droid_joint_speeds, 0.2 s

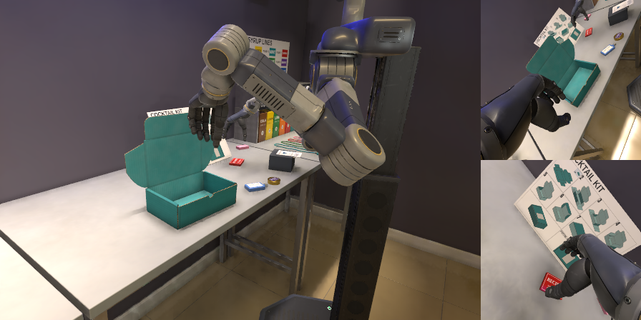R joints 73 20 -63 116 20 -85 1, 451 -278 1032, 3 0 -100, 100 -1 3, 85, tips 15 -3 124, 21 97 125, 4 97 125, -12 97 122, -28 97 106. L joints 93 66 -55 97 -74 103 128, 349 387 1191, 5 -8 -100, -53 84 -9, 29, tips 15 -25 124, 21 -69 126, 4 -69 125, -12 -70 121, -27 -72 109. Torso joints 720. Base. Camera 146 1057 1368, 19 -93 -31, -98 -21 4

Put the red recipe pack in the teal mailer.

[0.01, -0.01, 0.00, -0.01, 0.00, 0.01, -0.02, 0.12, 0.000, 0.000, 0.000, 0.000, 0.000, 0.000, 0.000, 0.000, 0.000, 0.000, 0.000, 0.000, 0.000, 0.000, 0.000, 0.00, 0.00, 0.00, 0.00, 0.00, 0.00, 0.00, 0.69, 0.000, 0.000, 0.000, 0.000, 0.000, 0.000, 0.000, 0.000, 0.000, 0.000, 0.000, 0.000, 0.000, 0.000, 0.000, 0.000, 0.000, 0.000, 0.00]
